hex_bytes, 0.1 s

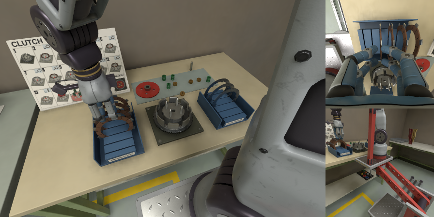R -170 348 279, 0 100 0, -32 0 95, 7, tips 18 -11 146, 18 11 146, -18 11 146, -18 -11 146. Base. Head -19 49. Camera 1373, 0 76 65, 100 0 0

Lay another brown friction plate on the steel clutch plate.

7FD806827800800800F39800800800800800800800800800800800800800800800800800
